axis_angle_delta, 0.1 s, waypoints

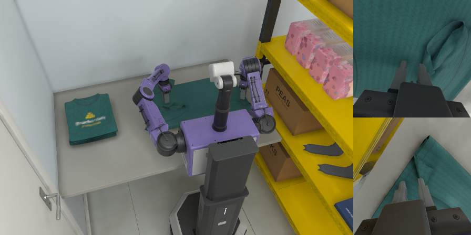R 491 -356 35, -26 6 -96, -74 63 24, 26. L 586 136 34, -22 -3 -97, -96 -16 22, 26. Base. Camera -780 417 1423, 64 -17 -75, -25 -97 0

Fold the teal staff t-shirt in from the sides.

right position: 2.0 0.1 1.7; rotation: -0.23 -0.97 -0.01 3.6; gripper: 2.9
left position: 1.7 0.0 1.7; rotation: 0.15 -0.99 0.01 3.4; gripper: 2.8
base: 0.0 0.0 0.0
